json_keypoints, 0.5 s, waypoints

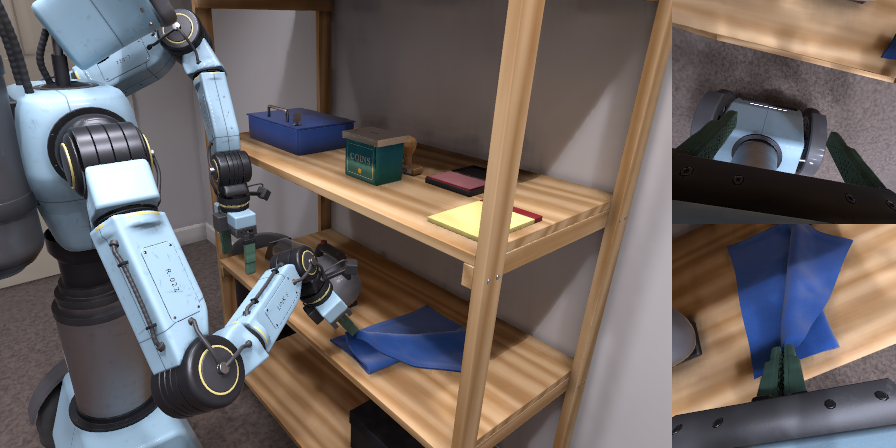R 418 -290 545, 57 -11 -82, -19 -98 0, 3. L 287 -46 647, -1 1 -100, -1 -100 -1, 110. Camera -114 -951 1132, 55 74 -38, 80 -60 0
{"right": {"points": [349.6, -276.3, 642.6, 419.9, -278.2, 544.6, 415.5, -301.1, 544.7]}, "left": {"points": [287.4, -46.2, 767.1, 286.1, -110.6, 646.8, 287.3, 19.4, 647.5]}}

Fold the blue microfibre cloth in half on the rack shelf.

{"right": {"points": [347.1, -267.9, 622.0, 417.4, -268.9, 524.0, 412.7, -293.2, 524.0]}}
